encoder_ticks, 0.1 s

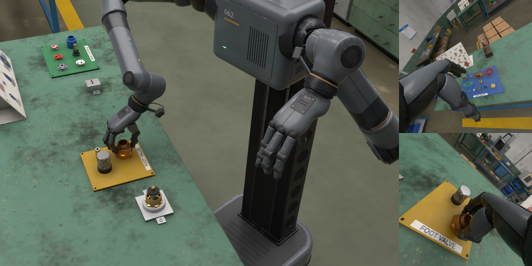R joints 57 73 -86 126 -152 71 -75, 431 -203 44, 0 0 -100, 94 -34 0, 39, tips 17 18 123, 26 73 125, 6 74 125, -13 40 60. L joints 14 64 31 128 72 -109 26, 452 405 430, 0 0 -100, -100 0 0, 96, tips 17 13 122, 29 -106 123, 6 -107 125, -18 -107 121. Torso joints 702. Base. Camera 1122 857 1106, -54 -56 -63, -73 68 2
2701,2879,1066,3479,316,2852,1193,39,17,18,123,26,73,125,6,74,125,-13,40,60,2210,2772,2400,3509,2862,803,2348,96,17,13,122,29,-106,123,6,-107,125,-18,-107,121,702,0,0,2048

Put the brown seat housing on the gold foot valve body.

2709,2890,1071,3492,331,2856,1187,24,19,41,118,25,61,122,6,61,121,-13,41,57,2209,2771,2402,3509,2862,802,2348,96,17,13,122,29,-106,123,6,-107,125,-18,-107,121,702,0,0,2048
